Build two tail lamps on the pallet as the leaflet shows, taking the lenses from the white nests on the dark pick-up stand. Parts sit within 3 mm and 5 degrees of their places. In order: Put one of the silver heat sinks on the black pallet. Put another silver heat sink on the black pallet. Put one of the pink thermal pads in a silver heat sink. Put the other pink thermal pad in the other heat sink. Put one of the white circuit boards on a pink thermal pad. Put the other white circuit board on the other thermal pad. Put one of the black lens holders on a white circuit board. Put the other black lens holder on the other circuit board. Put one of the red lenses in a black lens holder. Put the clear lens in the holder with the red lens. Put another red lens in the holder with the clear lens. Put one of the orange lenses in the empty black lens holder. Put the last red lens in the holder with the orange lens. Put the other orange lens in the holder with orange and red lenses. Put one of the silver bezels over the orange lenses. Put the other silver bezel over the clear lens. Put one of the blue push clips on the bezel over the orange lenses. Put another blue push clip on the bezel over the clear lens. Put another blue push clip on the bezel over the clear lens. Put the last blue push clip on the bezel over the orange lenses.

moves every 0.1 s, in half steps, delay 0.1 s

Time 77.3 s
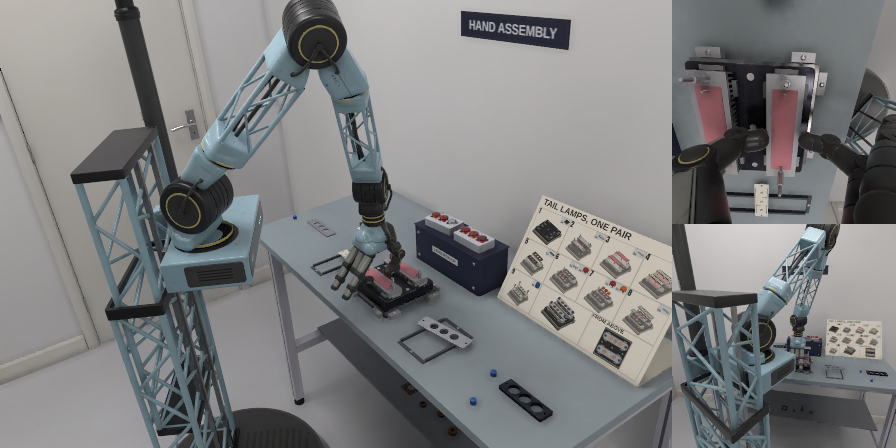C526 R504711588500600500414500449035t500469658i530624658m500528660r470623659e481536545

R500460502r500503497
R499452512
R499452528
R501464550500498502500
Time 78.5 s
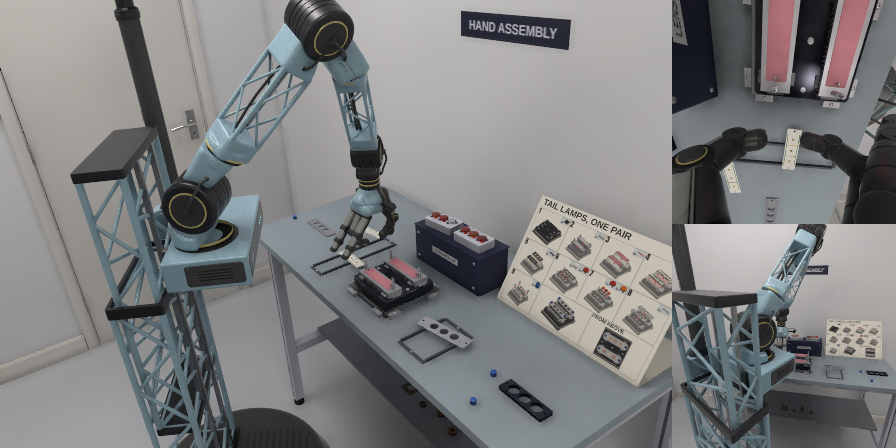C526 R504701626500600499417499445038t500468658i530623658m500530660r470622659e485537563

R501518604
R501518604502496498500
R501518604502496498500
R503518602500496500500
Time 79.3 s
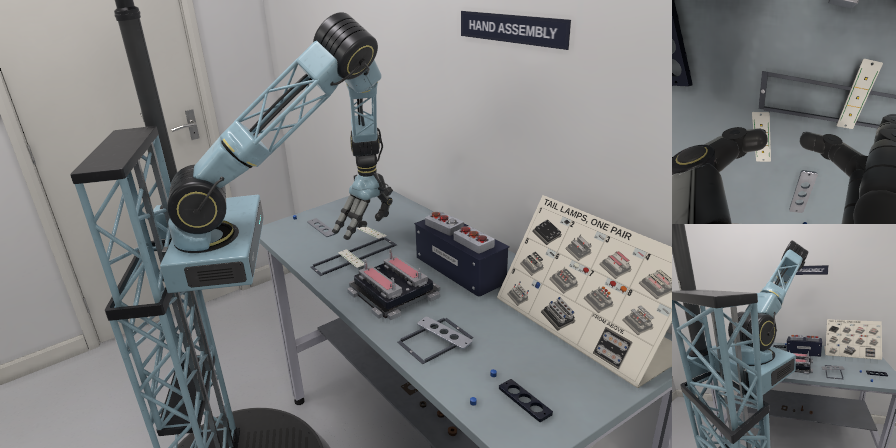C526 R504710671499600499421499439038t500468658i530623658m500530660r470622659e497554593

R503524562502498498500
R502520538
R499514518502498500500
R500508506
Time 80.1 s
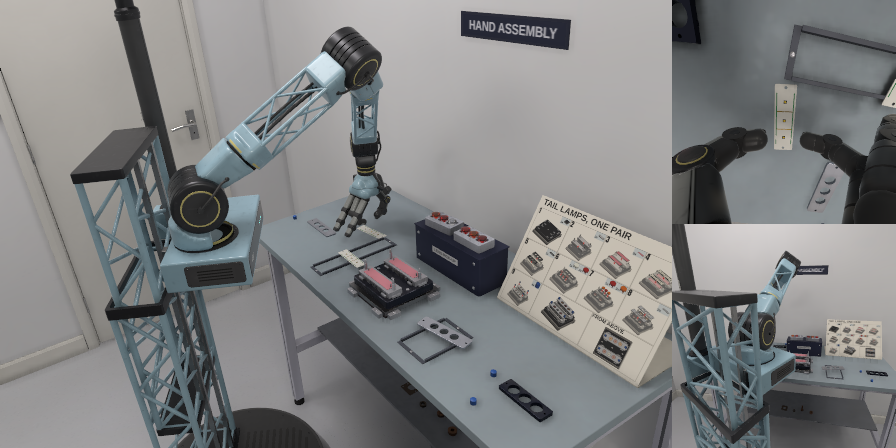C526 R503716685500600500422500437038t500468658i530623658m500530660r470622659e499563604

R500500500
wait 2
R500506500
R500516498
R500530498
R500538498
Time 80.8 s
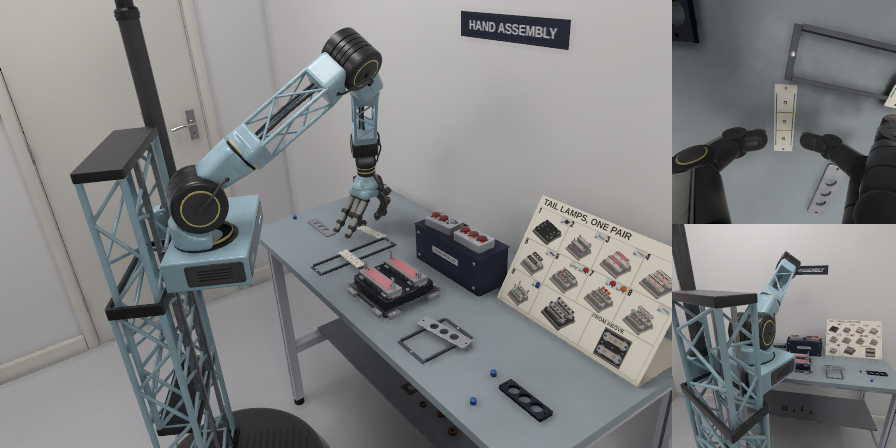C526 R504718685499600500422500437038t500468658i530623658m500530660r470622659e500564605

R500538498
R498532498
R500520498
R500510498
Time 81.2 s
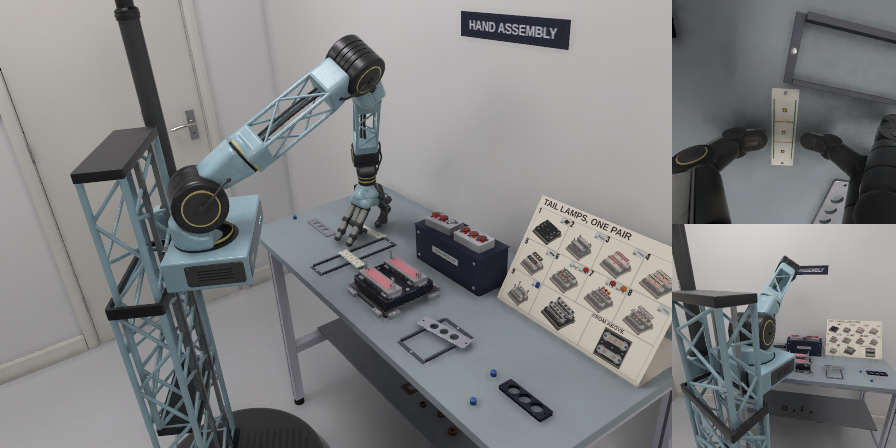C526 R503726685499600500422500437038t500468658i530623658m500530660r470622659e501569608

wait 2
R500502500m500501501
hold
Rt500502500m500499501r500502498
Rt500505500m500496501
hold
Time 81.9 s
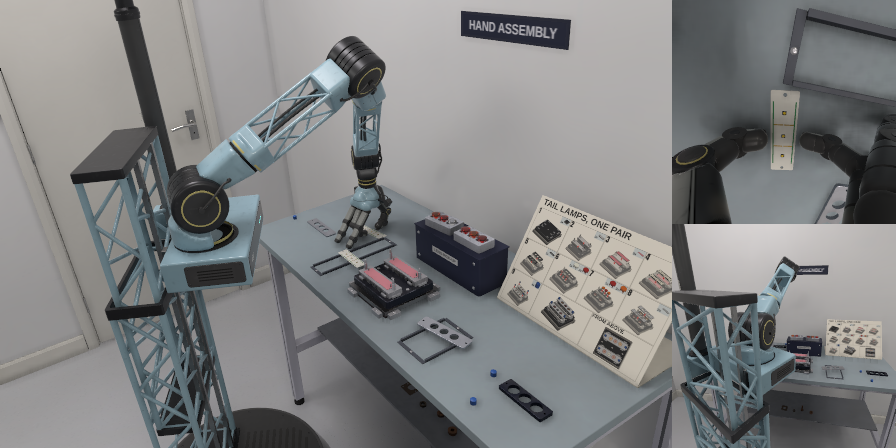C526 R503727685500600500422500437037t500468658i530623658m500529659r470622659e501570608

Rt500504500m500496500
Rt500503500m500496500
Rm500496501
Rt500503501m500496501
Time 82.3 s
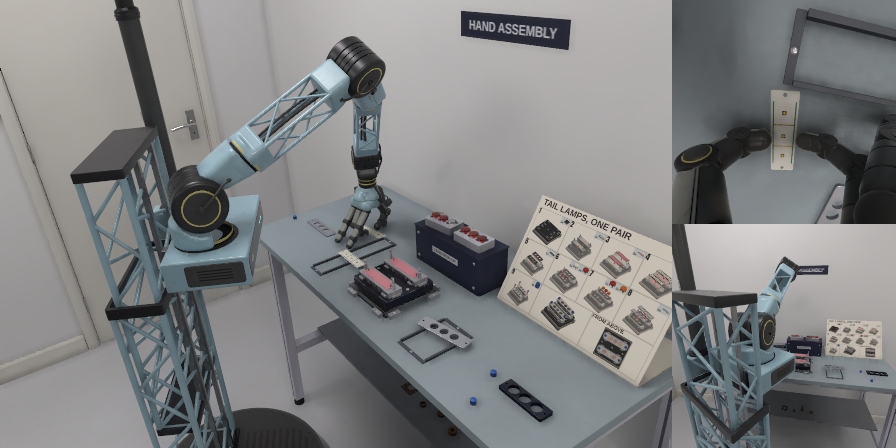C526 R504727685499600500422500437027t500473658i530623658m500524659r470622660e501570608

Rm500496501
Rt500499500m500499500
Rt500501498i500499501m500496498r500501499
Ri500495504r500497503
R500500500t500503499i500493506m500495499r500495504
R500496500i500493506r500493505
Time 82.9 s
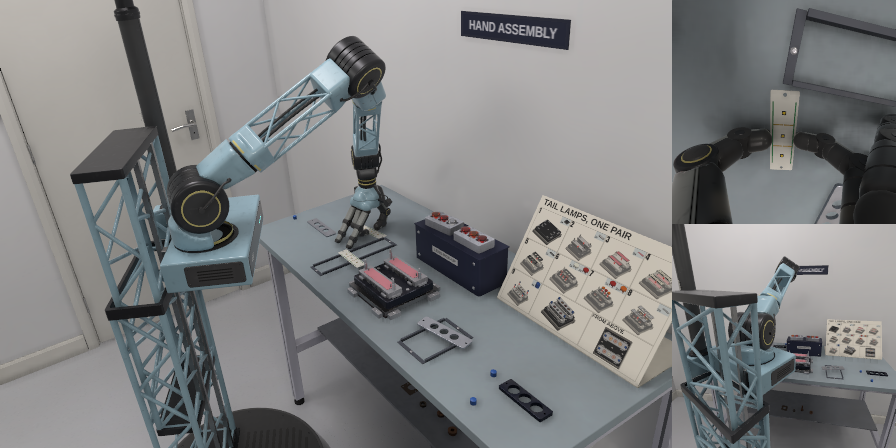C526 R503727685499600500422500437025t500473658i530622660m500522660r470621660e501570608

R500484500i500492506r500493505
R500472500500500498500m500495498r500492506e495484488
R500462500r500492505
R500456498i500495503r500493505
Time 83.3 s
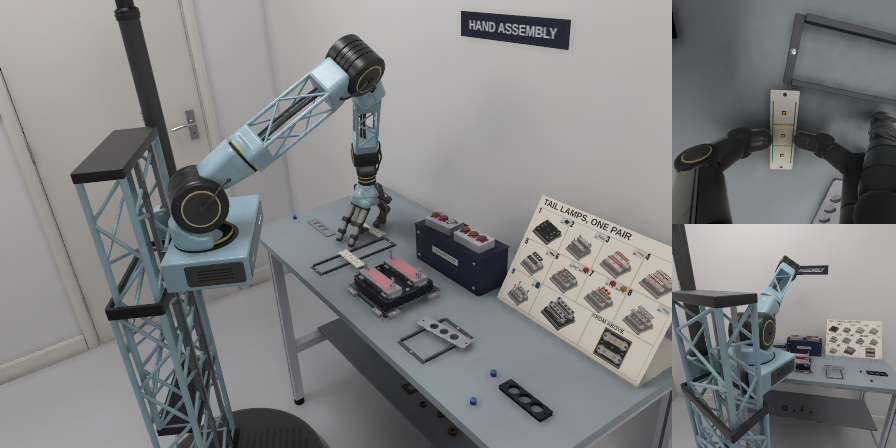C526 R503724685500600500422500437025t500473658i530613666m500522661r470614666e501568607

R500464500i500494504r500495503
R500476500i500494504r500495503
R500490500i500495503r500497501
R500496500r500497501
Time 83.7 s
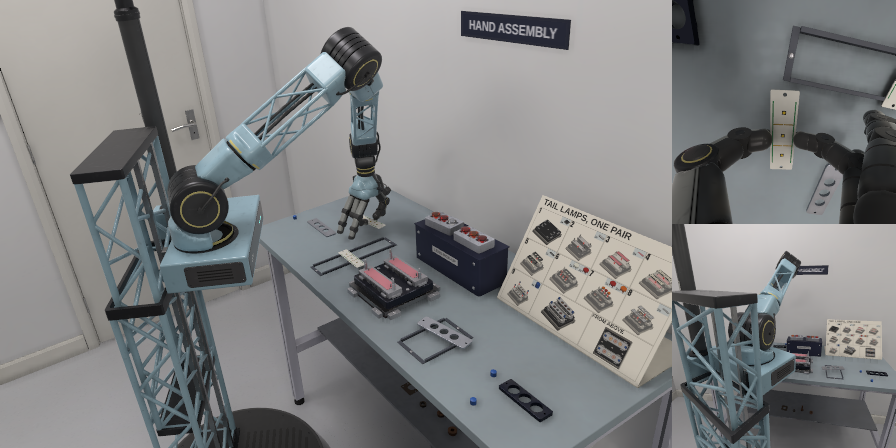C526 R503716685500600500422500437025t500473658i530608670m500522661r470606671e499563604

hold
hold
R503496490i500498500
R505490478i500500499m500496498r500502499
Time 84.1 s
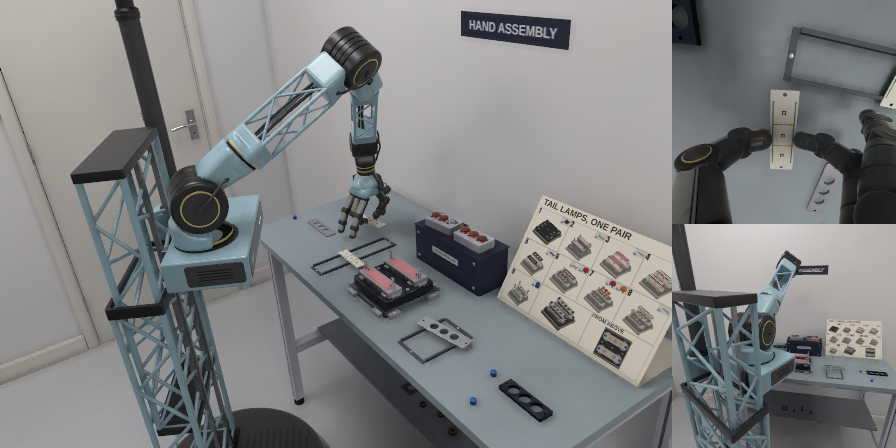C526 R503716685500600500422500437025t500473658i530604672m500522661r470603672e499563604

R508482458500502500500t500502499i500503498r500504498
R511474441i500505497m500497498r500505497
R516470421500504500500i500506497r500505497
R519468407500506500500i500505497r500505497
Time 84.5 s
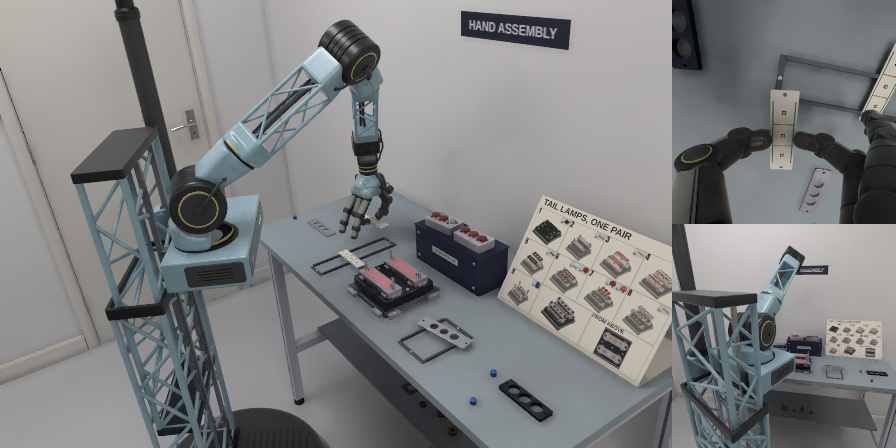C526 R506711675500600500422500438025t500473658i530606670m500522660r470607670e498558597

R521470401i500505497r500505497
R521470399500504502500
R521472399500506502500i500503498r500503498
R521472399498506502500
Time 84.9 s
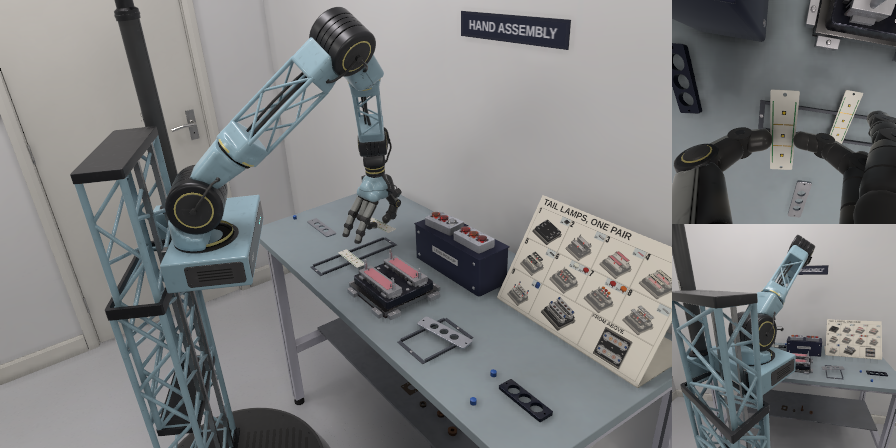C526 R511705654500600501419500441025t500473658i530612667m500522660r470612667e495549580

R521472401498504500500
R521472401498504500500i500502499r500502499
R519476399500506502500
R521478399500506502500
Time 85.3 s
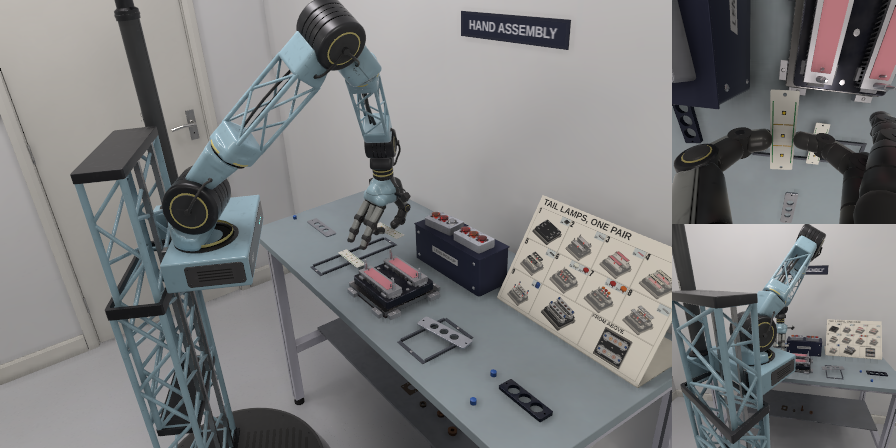C526 R516699632500600500417500444025t500473658i530614665m500522660r470615665e489541564

R521480399498506500500
R521484399498506500500
R519492407
R518502417500504500500
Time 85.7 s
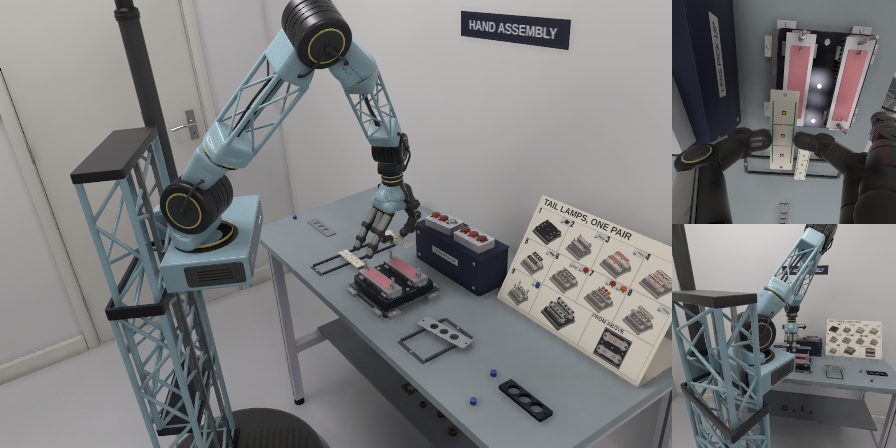C526 R520695611500600500415500448025t500473658i530615665m500522660r470615665e483537548

R513522441
R508538462
R505548482
R502546494498502500500
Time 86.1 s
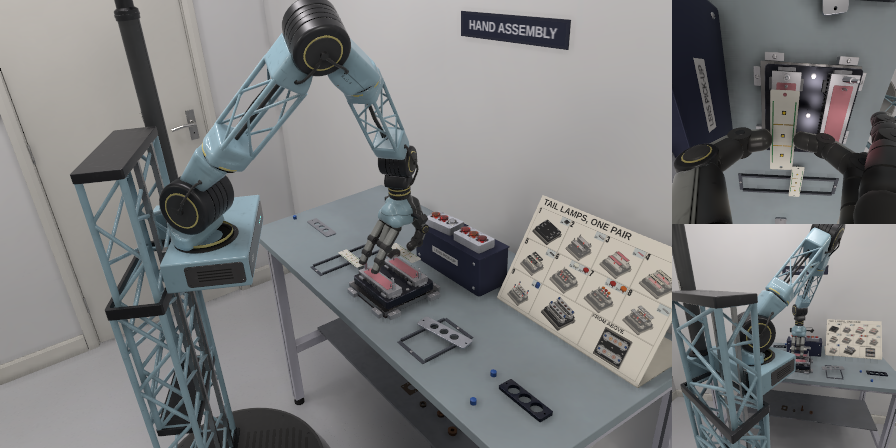C526 R523699600500600501414500449025t500473658i530615665m500522660r470615665e483538540

R500534500
R500520502
R498510500
hold
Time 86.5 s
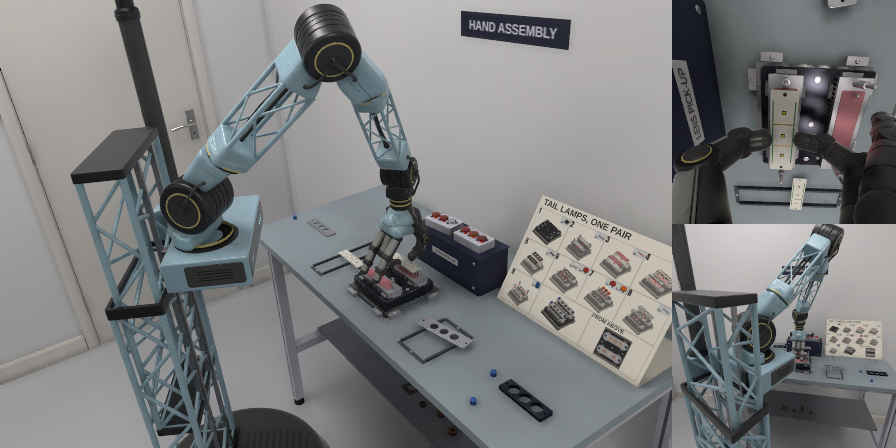C526 R523707599500600500414500449025t500473658i530615665m500522660r470615665e487542543

hold
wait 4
R500500500
R500502500500498500500
R500506500
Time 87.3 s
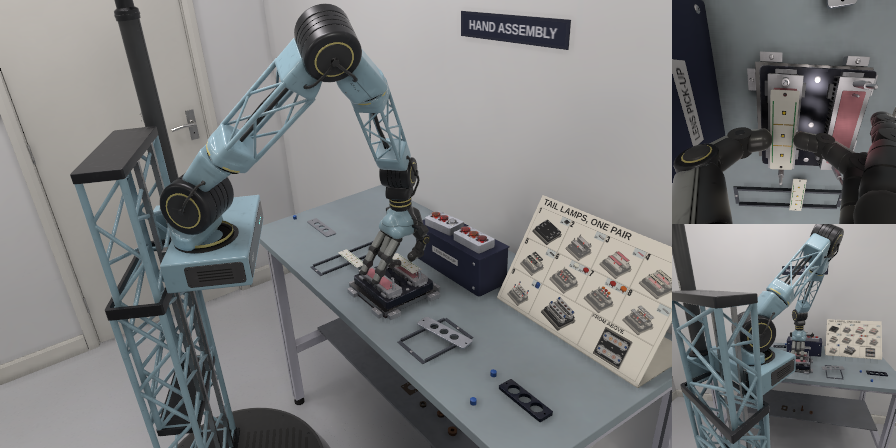C526 R523707599500600500414500449025t500473658i530615665m500522660r470615665e488542543

R500508500
R500506500
R498506500
R498510500
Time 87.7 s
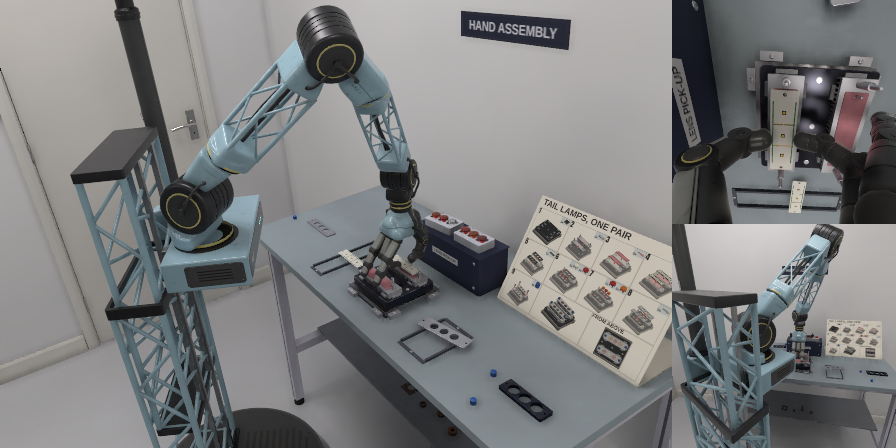C526 R523708599500600500414500449025t500473658i530615665m500522660r470615665e489543543

R500512500
hold
hold
hold
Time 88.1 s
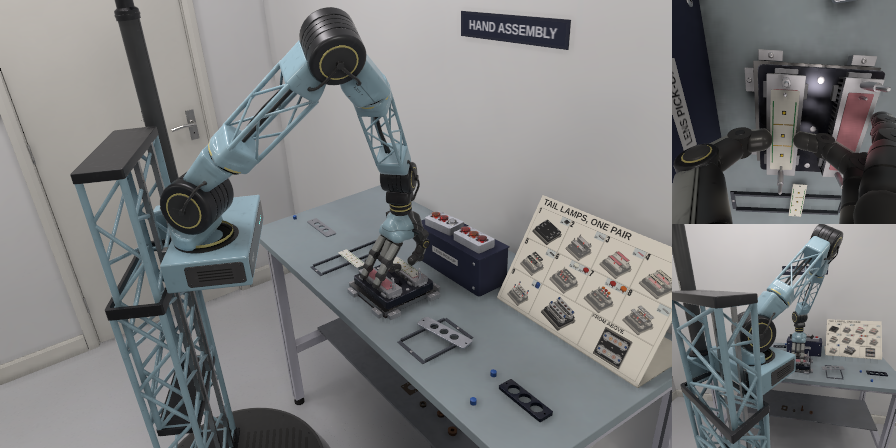C526 R523710599500600500414500449025t500473658i530615665m500522660r470615665e490544544

Rt500501500m500499500
R500502500t500500501m500499500
Rt500499500m500501500
hold
Rt500498500m500502500
Rt500498500m500502500
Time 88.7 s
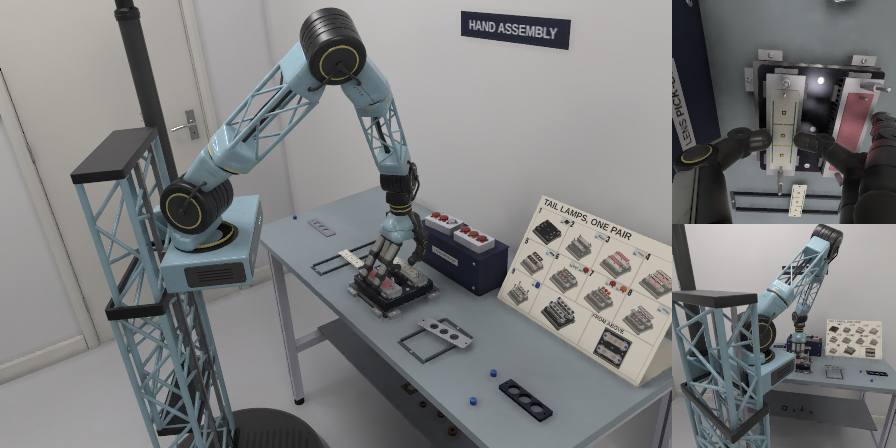C526 R523711599500600500414500449027t500472658i530615665m500523660r470615665e490544544

Rt500495500i500501500m500505500r500501500
Rt500497500i500505496m500505500r500505496
Ri500507494r500507494
Ri500507494r500505496
Rr500508493
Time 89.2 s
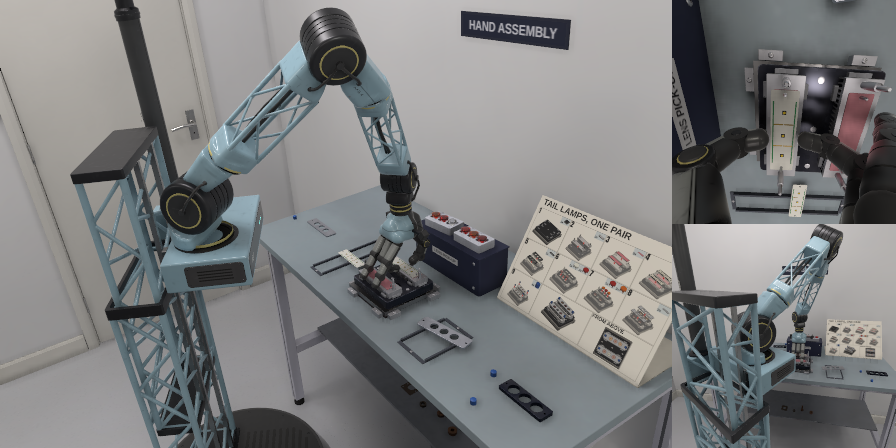C526 R523711599500600500414500449035t500469658i530619662m500528660r470617663e490544544

Ri500503497r500505496
Rr500503497
hold
Rr500502498
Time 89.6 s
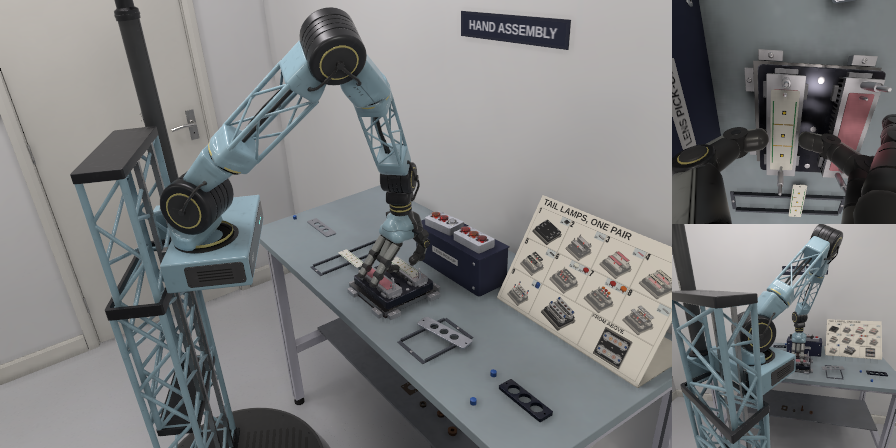C526 R523711599500600500414500449036t500469658i530624657m500528660r470623659e490544544

Rr500504496
hold
R500496500t500499500m500502500
R500488500
R498472500r500503497
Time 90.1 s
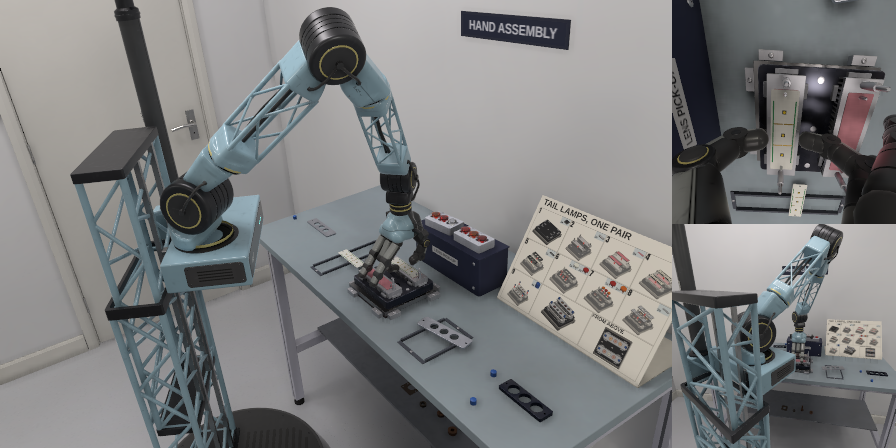C526 R523710599500600500414500449037t500469658i530624657m500529660r470622660e490544544

R496456502
R489450511
R477456527
R462470546
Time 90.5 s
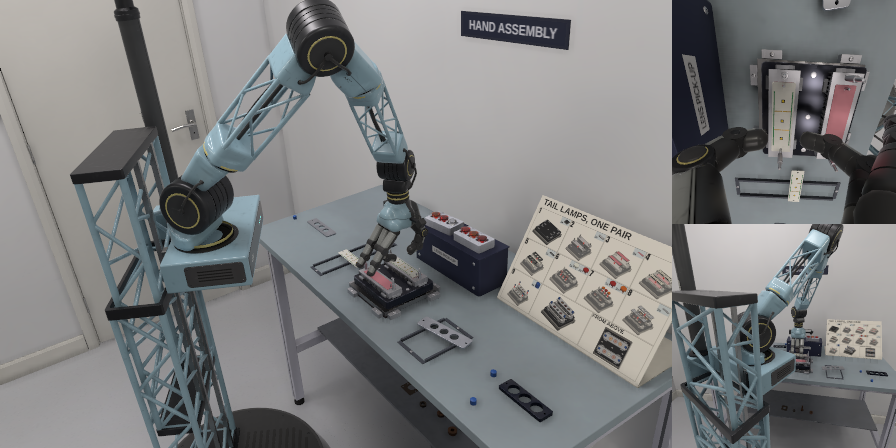C526 R521701601500600500414500449038t500468658i530624657m500530661r470621660e484539543

R447490565500502500500r500503497
R438508577
R434522581
R432530581502502502500r500503497
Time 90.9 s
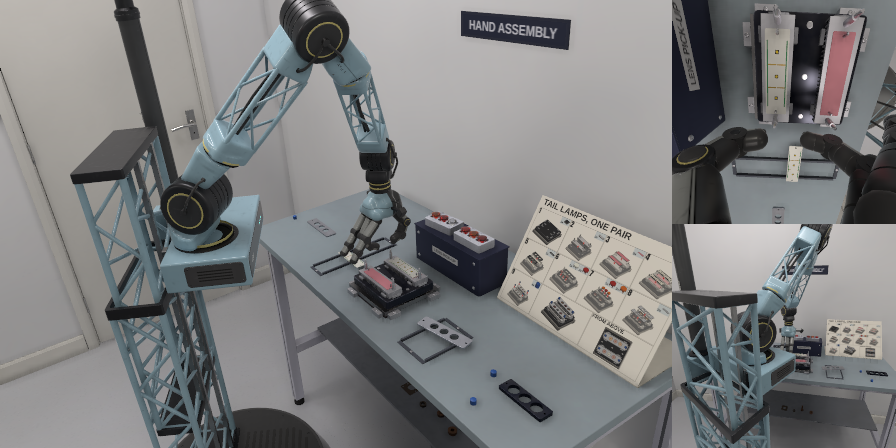C526 R510700615501600500414500450038t500468658i530624657m500530660r470620661e482535553

R434534579e520514579
R436536575r500503497e520516585
R436540575500500500500r500503497e515520593
R444540567r500503497e511522591
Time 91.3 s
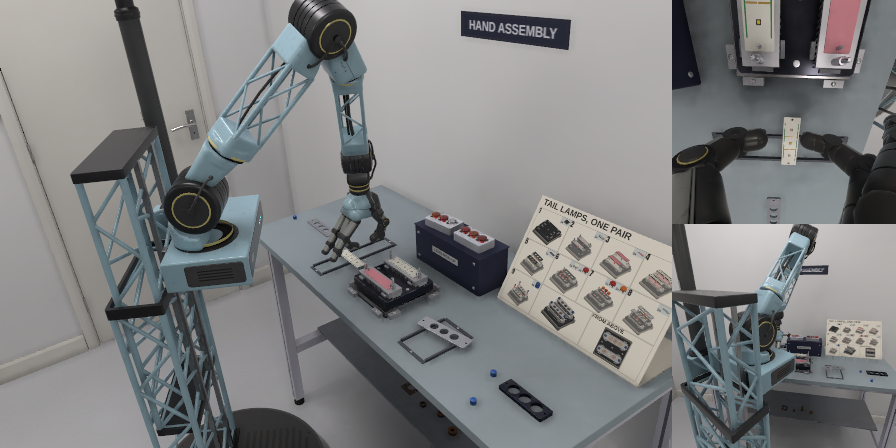C526 R495708631500600500413500451039t500468658i530624657m500530661r470619662e485537571

R455536552500502500500r500507494
R470528534
R485520517r500508493
R494512508r500503497
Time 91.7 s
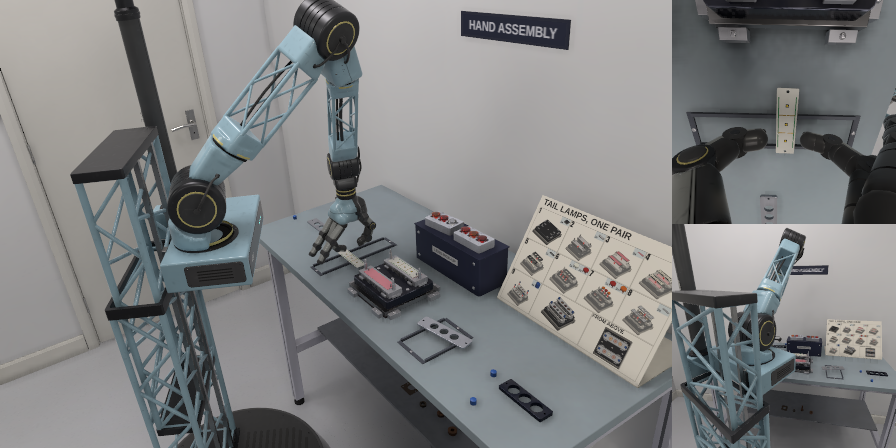C526 R486715641500600500413500451039t500468658i530624657m500530661r470623658e487541588

hold
hold
hold
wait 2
R500506498
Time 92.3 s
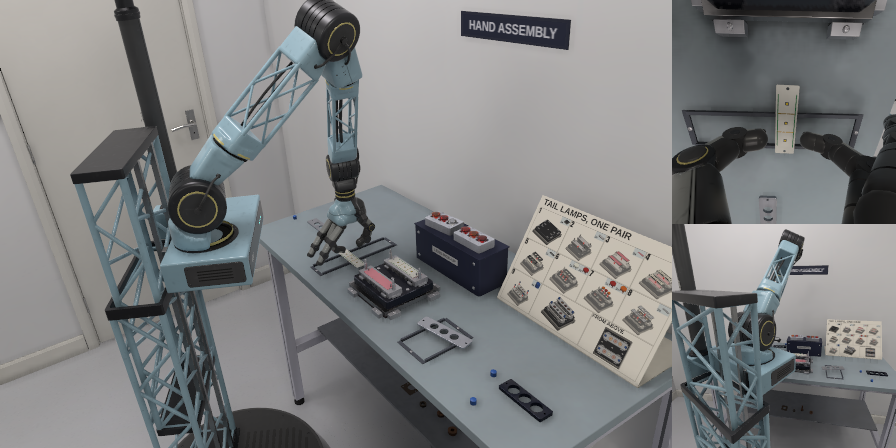C526 R486716641500600500413500451039t500468658i530624657m500530661r470625657e487542590

R498514498
R496522498500498500500
R496528496
R498528496
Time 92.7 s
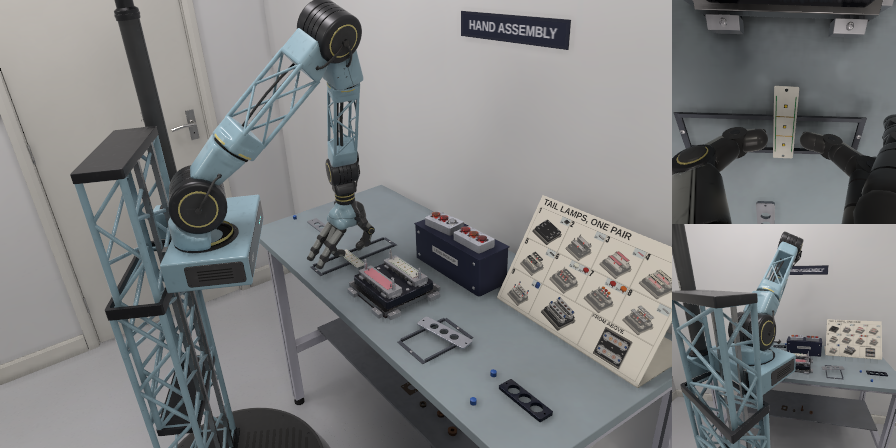C526 R485720641500600500413500451039t500468658i530624657m500530661r470625657e488544592

R498524498
R498516500
R500508500
hold
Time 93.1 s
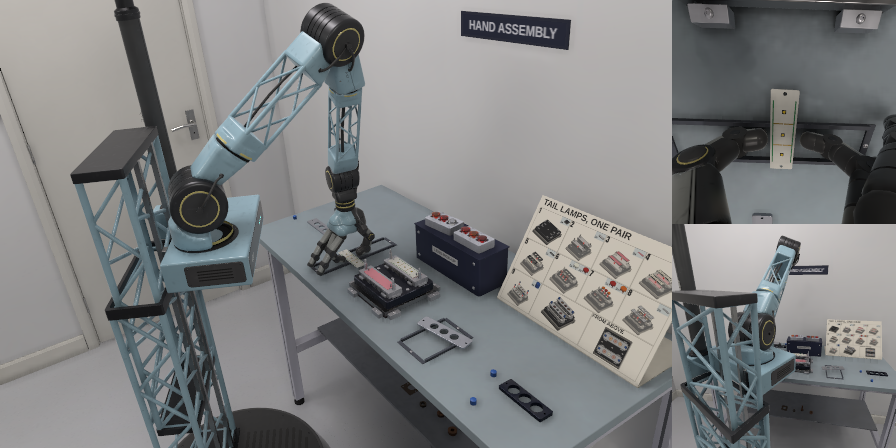C526 R485724641500600500413500451039t500468658i530624657m500530661r470625657e490547597

hold
Rt500502500m500498500
Rt500505500m500494500
Rt500505500
Rt500504500m500494500
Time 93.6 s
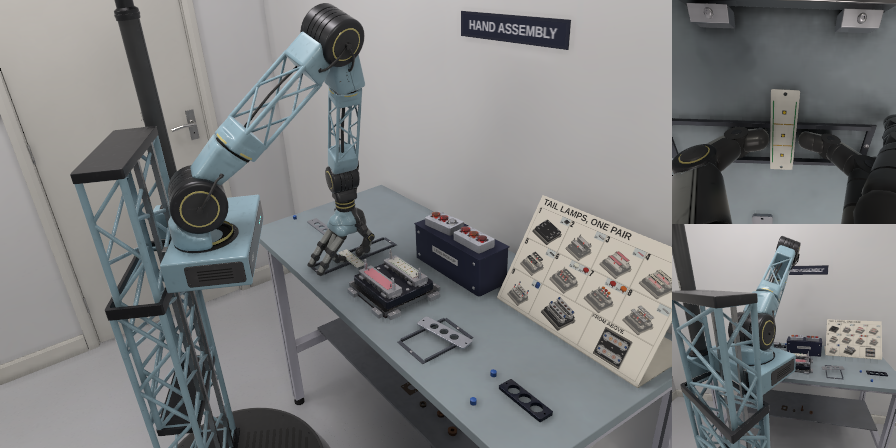C526 R485724641500600500413500451033t500471658i530624657m500527661r470625657e490547597

Rt500503500m500494500
Rt500503500m500494500
Rt500503500m500494500
Rt500500499m500498499
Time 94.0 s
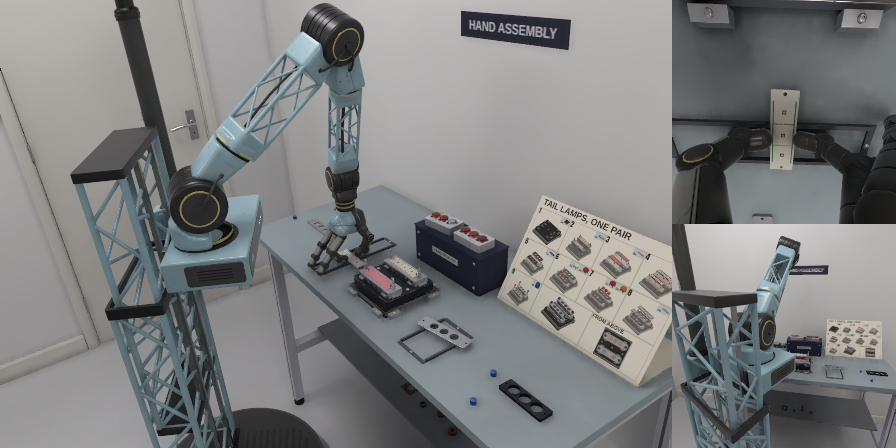C526 R485724641500600500413500451024t500473659i530624657m500521661r470625657e490547597

Rt500501498i500497503m500496498r500496504
Rt500503498i500494505m500495497r500493506
Ri500493506r500493506
R500498498i500492506r500492506
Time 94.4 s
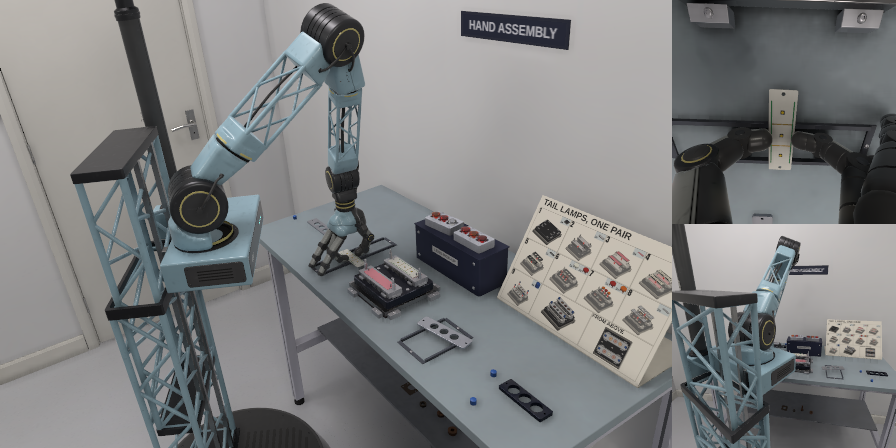C526 R485724641500600500413500451022t500473658i530621660m500519660r470620661e490547597

R500494498i500492506r500492506
R500482500i500492506r500492506
R500472500t500503499i500492505m500495499r500492505
R498462500t500503499i500492505
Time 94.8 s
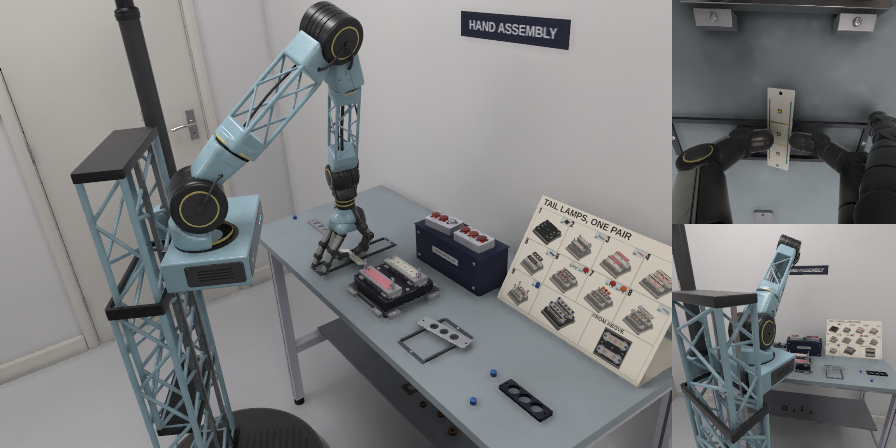C526 R485722641500600500413500451016t500476657i530611667m500516658r470611668e489546596

R498458498i500493504m500498500r500496502
R500464498t500502501i500517487m500500502r500517487
R500478500t500505501m500497502
R500490502t500505501r500515489
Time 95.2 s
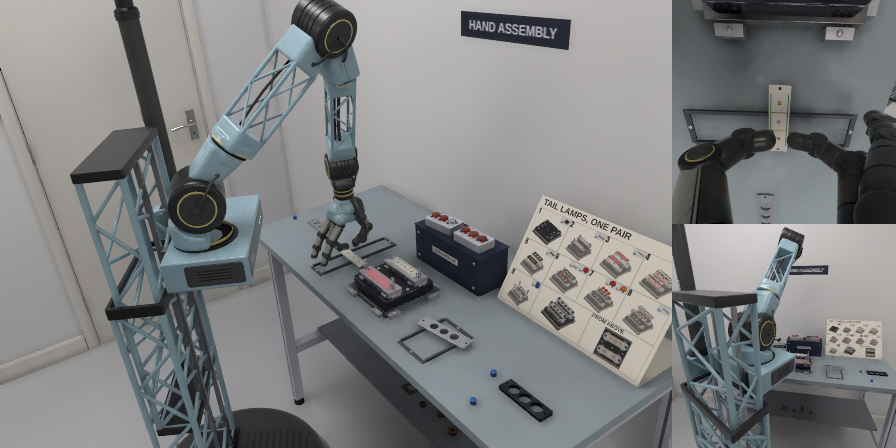C526 R485714640500600500413500451012t500478657i530608669m500514659r470610668e486541589

Rt500506500m500495500
Rt500505500m500495500
Rt500501500m500504500
R502500500t500496500m500509500
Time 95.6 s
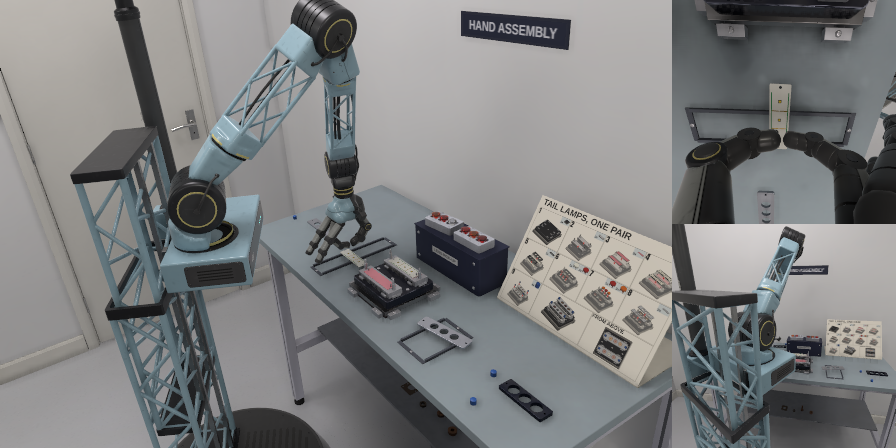C526 R485713641500600500413500451002t500484658i530624657m500509660r470625657e485540588

R504500502t500492500m500512500
R506502502t500490500m500512500
R508504502t500489500m500512500
R508502502t500489501m500510500
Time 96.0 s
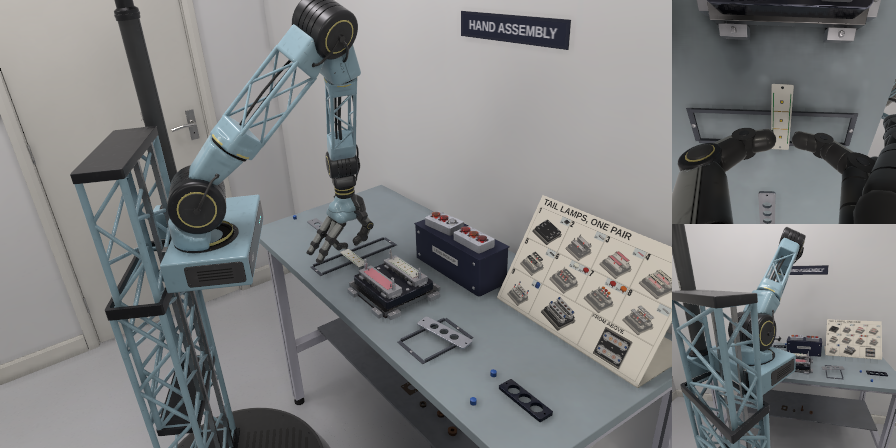C526 R486714641500600500413500451022t500476658i530624657m500522660r470625657e486541588

R506502502
hold
Rt500499500
R500500500t500500499
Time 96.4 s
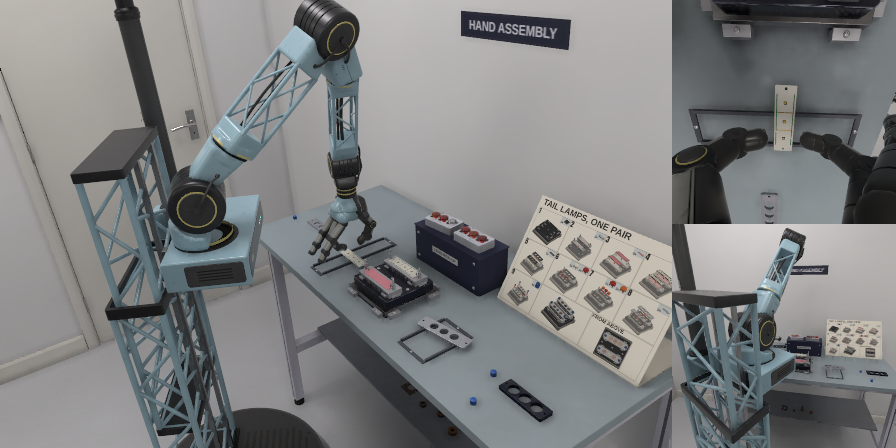C526 R487714641500600500413500451039t500468659i530624657m500530660r470625657e487541588

hold
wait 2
R500506500
R500516500
R498530500
